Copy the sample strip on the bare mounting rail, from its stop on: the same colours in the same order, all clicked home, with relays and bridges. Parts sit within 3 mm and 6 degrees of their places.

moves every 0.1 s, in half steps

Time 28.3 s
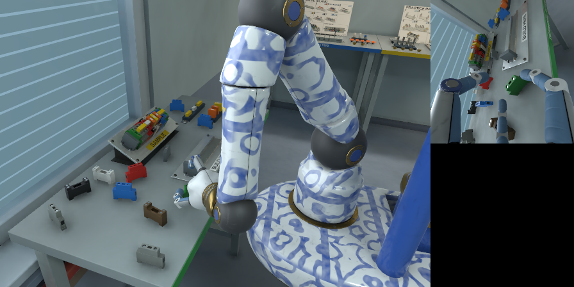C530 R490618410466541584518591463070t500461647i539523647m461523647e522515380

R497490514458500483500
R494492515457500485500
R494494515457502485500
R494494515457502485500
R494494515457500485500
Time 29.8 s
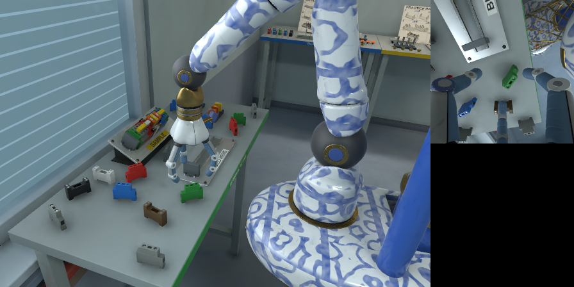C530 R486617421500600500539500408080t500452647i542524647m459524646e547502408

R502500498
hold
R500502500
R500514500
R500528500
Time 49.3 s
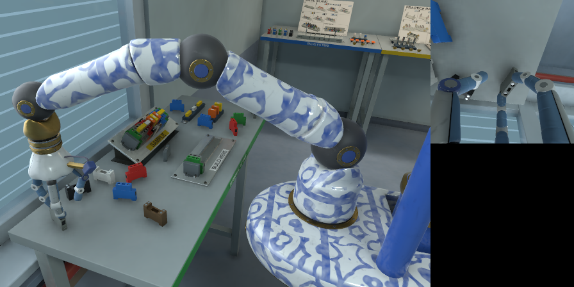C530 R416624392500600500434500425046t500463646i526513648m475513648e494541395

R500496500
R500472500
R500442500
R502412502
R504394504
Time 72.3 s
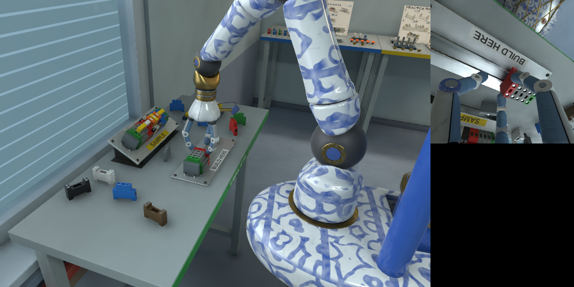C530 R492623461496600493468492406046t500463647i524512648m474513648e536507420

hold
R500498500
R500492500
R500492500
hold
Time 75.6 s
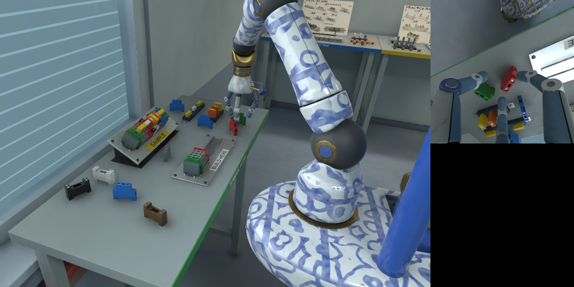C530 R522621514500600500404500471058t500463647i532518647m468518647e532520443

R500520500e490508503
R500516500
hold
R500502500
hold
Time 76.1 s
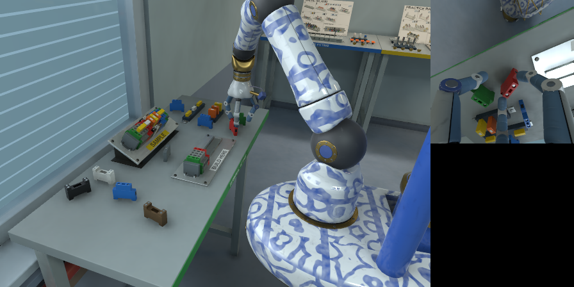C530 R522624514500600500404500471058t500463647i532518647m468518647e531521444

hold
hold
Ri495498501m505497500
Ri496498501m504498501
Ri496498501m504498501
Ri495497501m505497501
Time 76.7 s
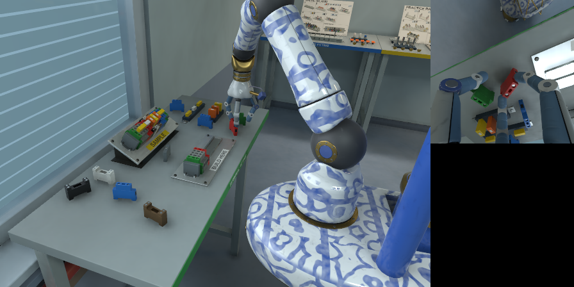C530 R522624514500600500404500471052t500463647i528516648m472516648e531521444

Ri495497500m505497500
Ri494497499m506497499
Ri493496499m507496499
Ri493497498m507497498
hold
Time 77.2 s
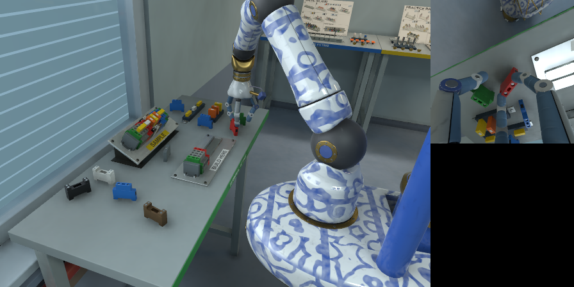C530 R522624514500600500404500471046t500463647i525513648m475512648e531521444

hold
R495478491500494500500i494500499m506500499
R486458476500486500500
R469458448500472500500
R452468424500458500500
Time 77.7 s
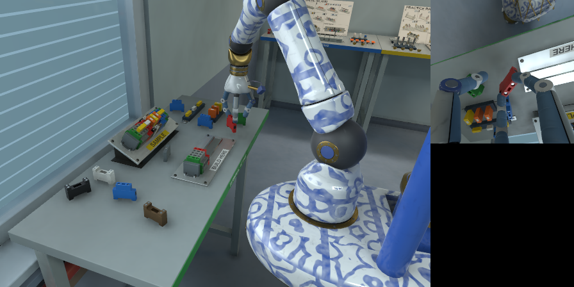C530 R517617505500600500410500456046t500463647i525513648m475513648e533516438

R445480412498450500500
R444490407498446500500
R444498407498446500500
R442500405498448500500
R442502407498448500500
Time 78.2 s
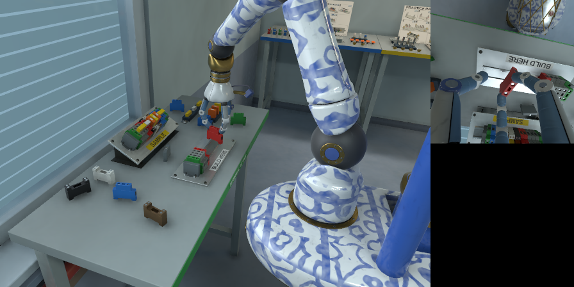C530 R502615479500600501443500418046t500463647i525513648m475513648e537508423

R445506412498450500500
R457516429498460500500
R471522451498472500500
R484514476498486500500
R495504493
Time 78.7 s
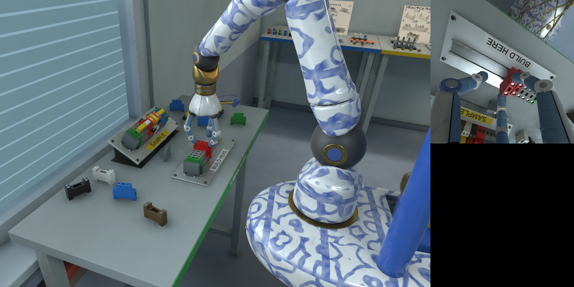C530 R494619465501600500468500405046t500463647i525513648m475513648e537507418

hold
hold
R498502496500498502500
R497504490500496502500
R497506490
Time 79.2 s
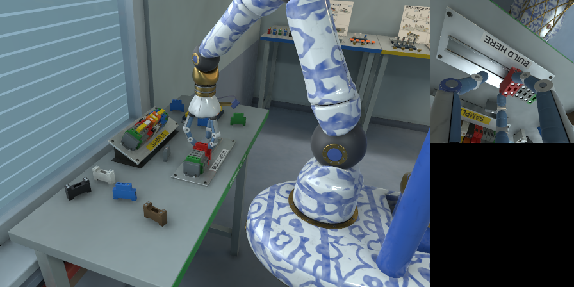C530 R493620464500600500469500405046t500463647i525513648m475513648e537507418

R499508494
R500510498
R500510500
R500510500e490504497
R500510498
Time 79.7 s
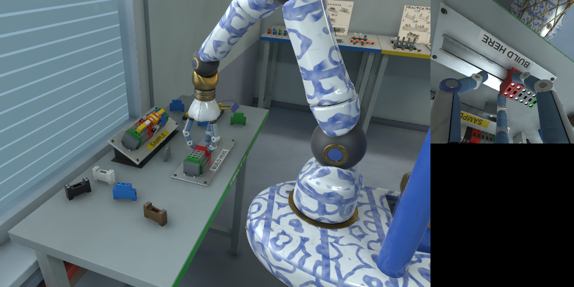C530 R493623463499600500469499405046t500463647i525513648m475513648e536507418

R498506498
R500504500
R500498500
R502492500
R502492500
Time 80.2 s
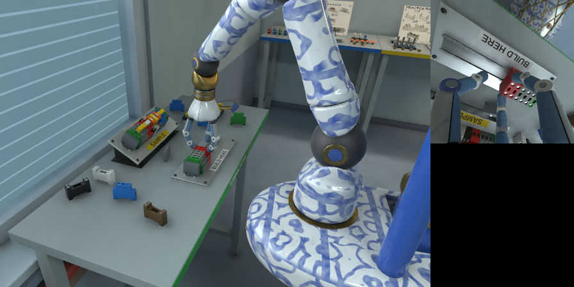C530 R493622463499600500469499405046t500463647i525513648m474513649e535507418

hold
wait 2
R500500500i497500499m503500499
Ri499500500m500499500
Rt500499500i501501500m499501500
R500494500t500498500i502501500m499501500
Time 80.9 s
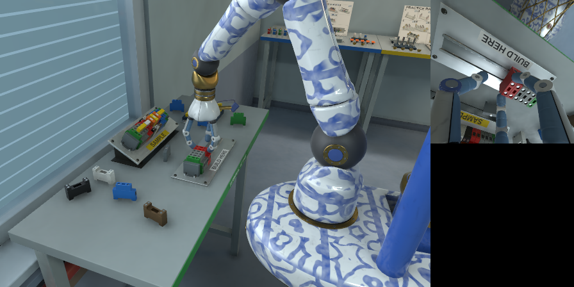C530 R493622463500600500469500405048t500463647i525514649m473513649e536507418

R498472500t500497500m498502500
R492448497500496500500t500496500i502502500m498502500
R471432485500488500500t500492500i509506499m491506499
R446428474500480500500t500488500i514509498m487509498
R423442464500474500500t500488500i514508498m487509498
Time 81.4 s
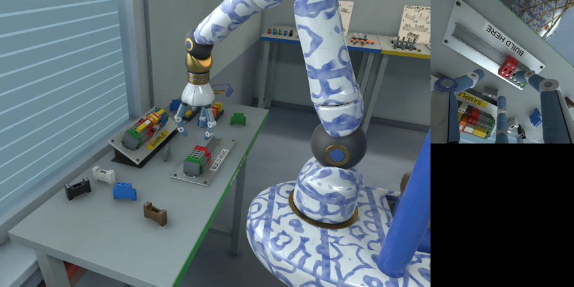C530 R487608460499600500478500403067t500454647i534519648m465519648e540505414

R410464456498468500500t500493500i509505499m492505499
R402484453498464500500t500499500i504502500m497502499
R401494451500462500500t500503500i501501500
R401498449500464500500t500504500
R401500449500464502500
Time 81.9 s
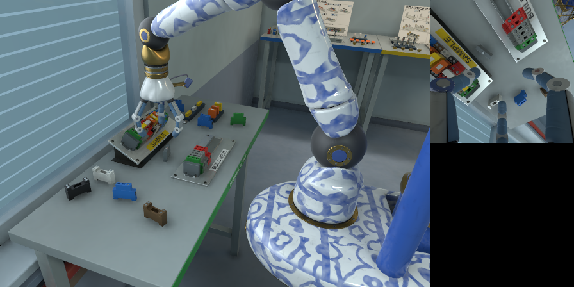C530 R461602446501600500511500401082t500450647i542524647m458524647e528510413

R401502451500462502500
R401502451500462502500
R401502451500464502500
R401502451500464502500e433554491
R401508449500464502500
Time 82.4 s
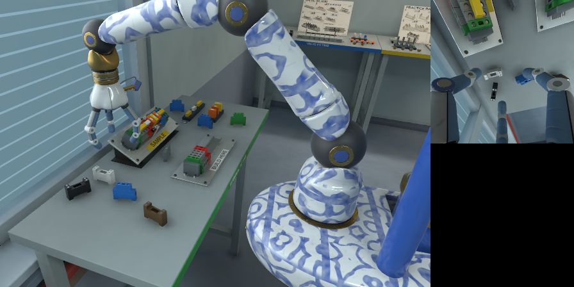C530 R434602432501600500545500411081t500451647i542524647m458524647e510523412

R403520449500464502500
R408538456500466502500
R420554461500470502500
R446562474500480502500
R473560487500490502500
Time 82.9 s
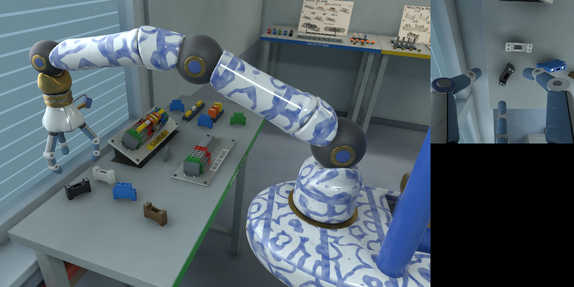C530 R412613420501600500568499427081t500451647i542524647m458524647e492546410

R492536497
R498512500
hold
hold
hold
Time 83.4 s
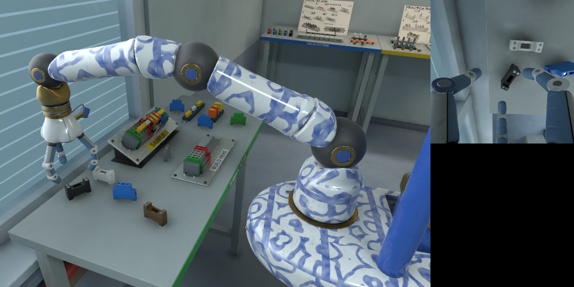C530 R411618420500600500569500428081t500451647i542524647m458524647e491548410

R500510502
R500522504
R500530504
R500530502
R500528500
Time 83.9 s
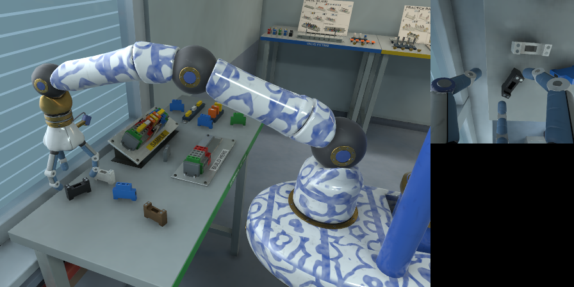C530 R411624421500600500569500428081t500451647i542524647m458524647e490550411

R500526500
R500514500
hold
hold
R500500500
Ri493496500m507496500
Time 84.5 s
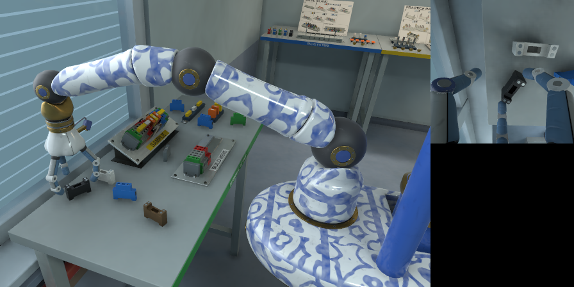C530 R411627420500600500569500428081t500451647i542524647m458524647e490551411

Rm507497500
Ri493496500m506497500
Ri494496500m506497500
Ri494497500m506497500
Ri493497500
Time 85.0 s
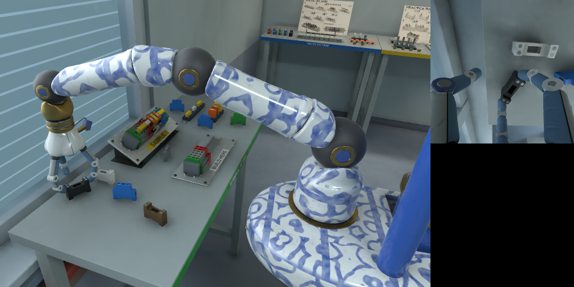C530 R411627420500600500569500428070t500451647i535519647m465519647e490551411

hold
Ri494499499
hold
hold
R500472500
R500438500
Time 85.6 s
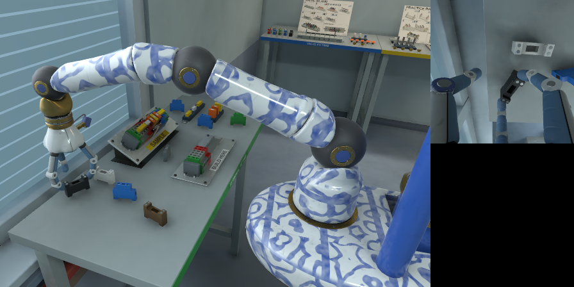C530 R411623420500600500569500428070t500451647i535518647m464519647e490550411

R502410500502502500500
R506396503500504500500
R527402515500510500500
R553420532500518500500
R580454545498528500500
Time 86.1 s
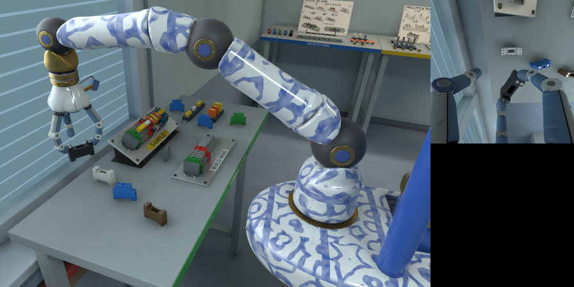C530 R419599425499600500561501421070t500451647i534518647m464519647e498537412

R595484553498536500500e574408504
R602496557500538498500
R604498558500536498500
R604498560500536498500
R602498557498538498500
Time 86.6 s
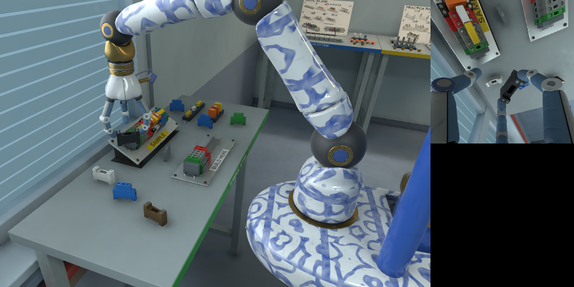C530 R447598441499600500530500404070t500451647i534518647m464519647e519516413

R600500557498538498500
R600500557500536498500
R602498557500536498500
R602498557500538498500
R602500557500538498500
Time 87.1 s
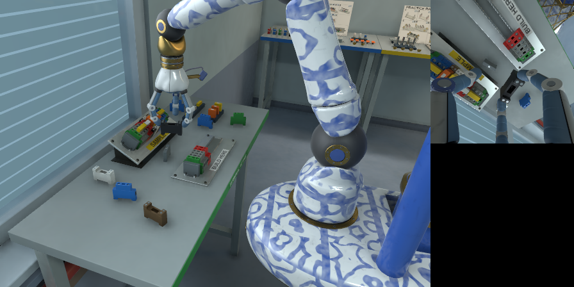C530 R475599457499600500494500400070t500451647i534518647m464519647e535507414

R600502557500536498500
R597512555498534498500
R585530547498532498500
R557564532500520498500
R527594515502508498500
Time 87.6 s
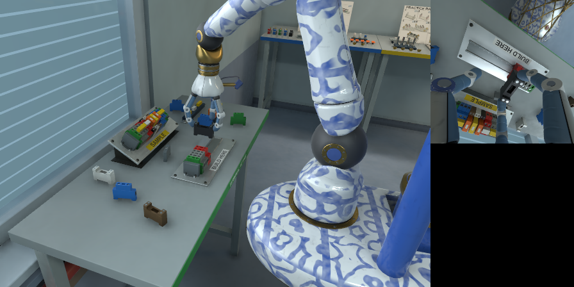C530 R495609470499600499468499405070t500451647i534518647m464519647e542505417

R508592505502504498500
R502572500e460520518
R500540500
hold
hold
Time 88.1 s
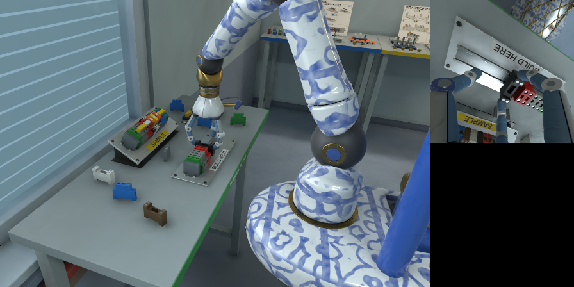C530 R496623470500600500467499406070t500451647i534518647m464519647e535508421

hold
R500500500
hold
R498502496498500500500
R497504492496500502500
R495506491
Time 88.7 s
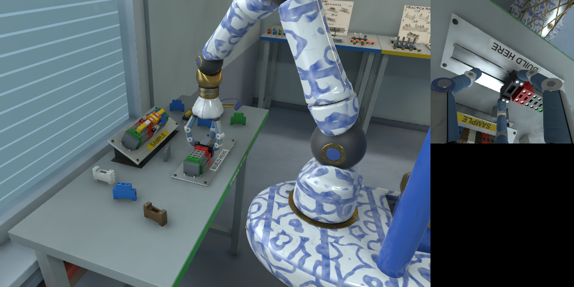C530 R495623469499600498467498406070t500451647i534518647m464519647e535509422

R497508494
R499510494
R500510496
R500510498
R500510500
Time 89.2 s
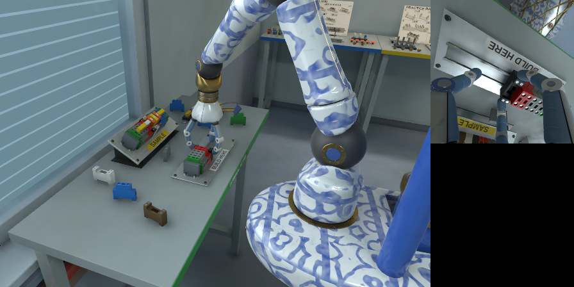C530 R495626468499600498467498406069t500451647i534518647m464519647e533509422

R500508500
R500506500
R500502500
R500494500
R500490500
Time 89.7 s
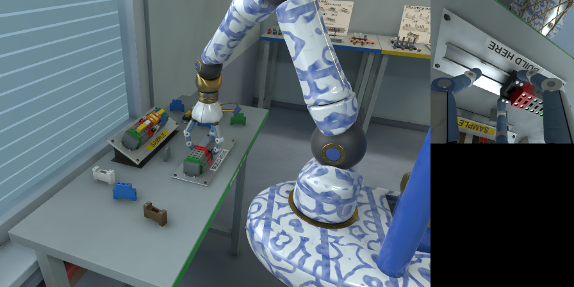C530 R495626468499600498467497406070t500451647i534518647m464519647e533509422

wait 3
R500500500i497500500m503500500
Ri499500500m499500500
Rt500499500i501500500
R500494500t500498500i501501500m499501500
R498470500498502500500t500497500i502502500m498502500
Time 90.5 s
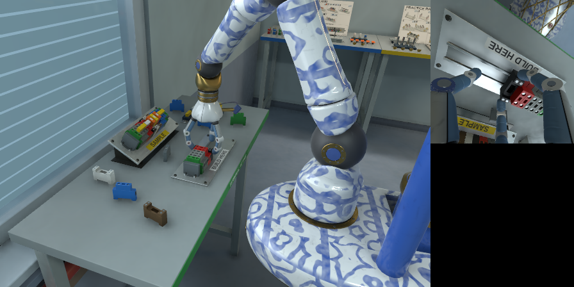C530 R495625468499600498467498406072t500450647i535519647m462519648e534509422

R492446497498508500500t500496500i503502500m497502500
R475430485500530500500t500498500i504502500m496503500
R458430475500554500500t500501500i506504499m496503499
R447446470500566500500t500503500m498503499
R443466470500572500500t500504499
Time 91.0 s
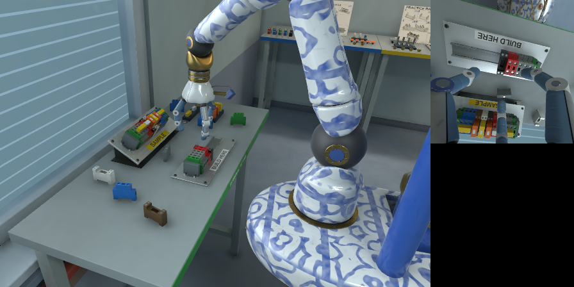C530 R487609463498600498436497423081t500449647i541523647m458523647e538506415

R443482470500572500500t500503500i501501500
R445490470500572500500
R443492468500572500500
R443496468500572500500
R443498468500572502500
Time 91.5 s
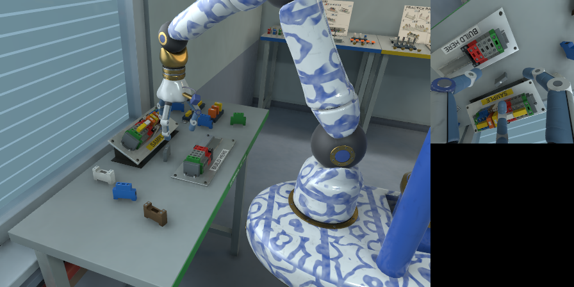C530 R471605454499600500402499482081t500452647i542524647m458524647e531508410

R445500468500572502500e463518474
R445500468500570500500
R443500470500570500500
R443500470500572502500
R443500468500572502500
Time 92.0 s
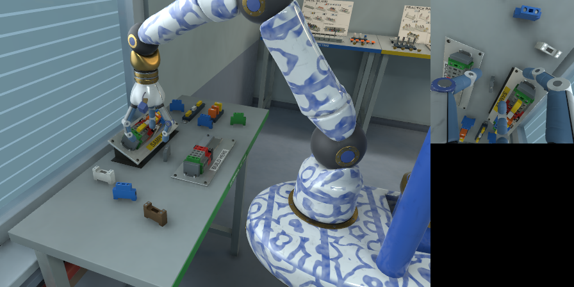C530 R456605445499600501413499549081t500452647i542524647m458524647e520514403

R443500468500572502500
R445500468500572502500
R445500470500572502500
R443504470500572502500
R443508468500570502500
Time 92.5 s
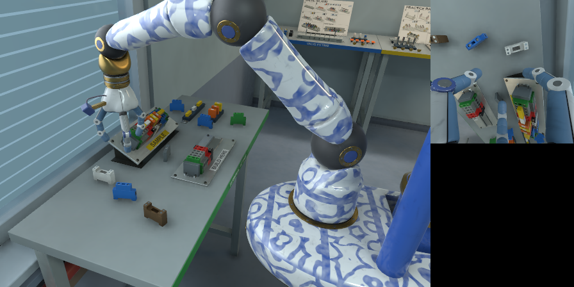C530 R440606436500600501465500594081t500452647i542524647m458524647e508523397

R445512468500570502500
R445522468500572502500
R447532470500568502500
R458546477500552502500
R473552487500536504500
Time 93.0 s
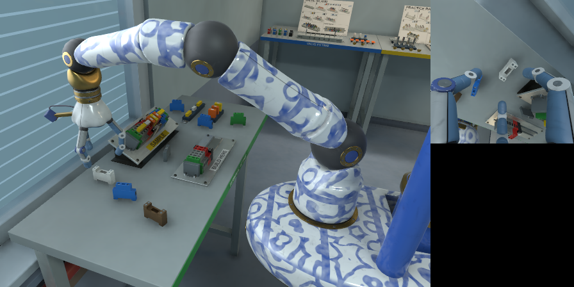C530 R426614427501600500527500596081t500452647i542524647m458524647e498537393

R487534495500518504500
hold
hold
hold
R500512496e495508489
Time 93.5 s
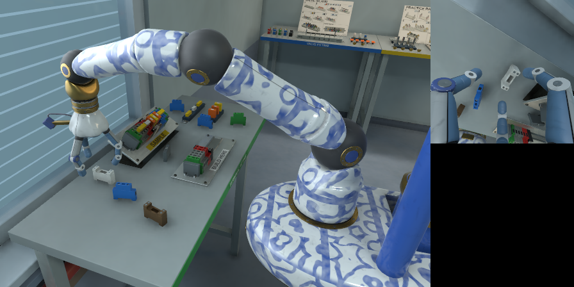C530 R425618426500600500534500594081t500452647i542524647m458524647e496539392

R499522494500498498500e493514489
R498530496
R500532500
R500530500
R500526500
